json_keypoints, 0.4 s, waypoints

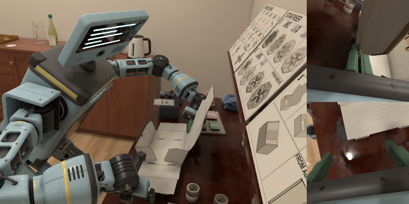R 442 -315 53, 0 47 -88, 100 0 0, 110. L 587 93 78, -10 -95 -28, -96 2 29, 2. Base. Camera 609 -873 669, -18 88 -43, 98 22 4
{"right": {"points": [442.4, -372.1, 159.0, 377.5, -315.6, 53.1, 507.2, -315.0, 53.4]}, "left": {"points": [599.2, 207.4, 111.0, 575.9, 93.0, 80.8, 597.4, 92.6, 74.3]}, "base": [0.0, 0.0, 0.000]}

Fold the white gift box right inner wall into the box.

{"right": {"points": [441.0, -373.3, 140.9, 376.2, -316.9, 34.9, 506.0, -316.3, 35.3]}, "left": {"points": [599.8, 208.7, 113.2, 577.7, 93.9, 84.3, 596.8, 93.4, 78.5]}, "base": [-0.2, 0.0, 0.000]}
